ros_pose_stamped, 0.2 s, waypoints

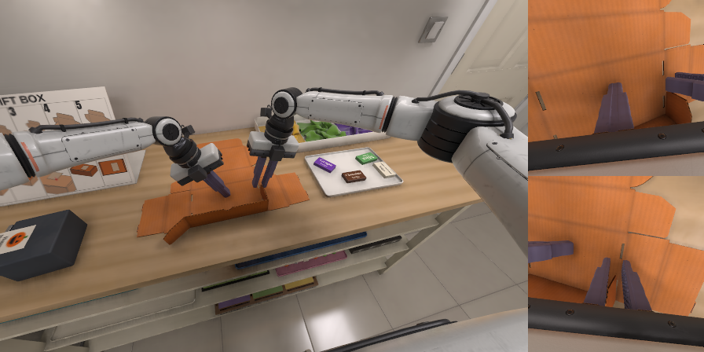R 551 -92 887, -1 27 -96, 4 -96 -27, 20. L 554 17 865, 2 -40 -92, 4 -92 40, 0. Base. Camera 146 -17 1328, 69 -15 -71, -22 -98 0
right_pose: {position: {x: 0.5514, y: -0.0924, z: 0.8866}, orientation: {x: -0.990, y: -0.021, z: 0.001, w: 0.137}}
right_gripper: {position: 0.0203}
left_pose: {position: {x: 0.5535, y: 0.0173, z: 0.8651}, orientation: {x: 0.979, y: 0.020, z: 0.008, w: 0.202}}
left_gripper: {position: 0.0000}
base: {forward: 0.0000, left: 0.0000, turn_left: 0.000}

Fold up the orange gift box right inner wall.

right_pose: {position: {x: 0.5586, y: -0.1412, z: 0.8899}, orientation: {x: -0.995, y: -0.018, z: -0.011, w: 0.094}}
right_gripper: {position: 0.0523}
left_pose: {position: {x: 0.5499, y: 0.0141, z: 0.8434}, orientation: {x: 0.980, y: 0.018, z: 0.003, w: 0.200}}
left_gripper: {position: 0.0005}
